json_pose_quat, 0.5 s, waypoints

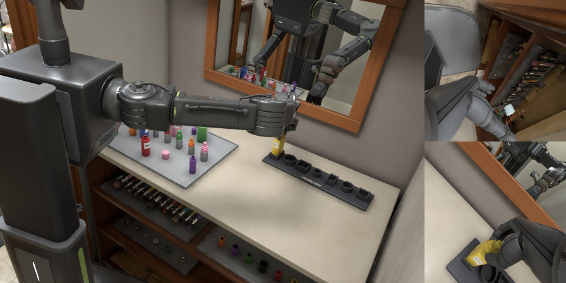R 535 -530 932, -3 1 -100, 98 -17 -3, 21, tips 12 23 104, 20 56 105, 6 56 105, -8 34 52, -17 33 47. L 146 114 714, 64 -73 22, -5 25 97, 81, tips 13 10 103, 18 -89 104, 3 -90 105, -11 -90 102, -24 -88 86. Base. Camera -605 -593 1621, 80 23 -56, 32 -94 8
{"right": {"position": [0.535, -0.530, 0.932], "rotation": [0.011, -0.766, -0.643, 0.007], "gripper": 0.021, "thumb": [0.012, 0.023, 0.104], "index": [0.020, 0.056, 0.105], "middle": [0.006, 0.056, 0.105], "ring": [-0.008, 0.034, 0.052], "little": [-0.017, 0.033, 0.047]}, "left": {"position": [0.146, 0.114, 0.714], "rotation": [0.747, 0.569, 0.256, 0.229], "gripper": 0.081, "thumb": [0.013, 0.010, 0.103], "index": [0.018, -0.089, 0.104], "middle": [0.003, -0.090, 0.105], "ring": [-0.011, -0.090, 0.102], "little": [-0.024, -0.088, 0.086]}, "base": [0.000, 0.000, 0.000]}

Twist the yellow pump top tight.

{"right": {"position": [0.537, -0.530, 0.932], "rotation": [0.003, -0.991, -0.136, 0.001], "gripper": 0.006, "thumb": [0.014, 0.036, 0.100], "index": [0.019, 0.048, 0.103], "middle": [0.005, 0.048, 0.102], "ring": [-0.008, 0.034, 0.050], "little": [-0.017, 0.033, 0.044]}, "left": {"position": [0.147, 0.115, 0.714], "rotation": [0.748, 0.568, 0.255, 0.230]}}
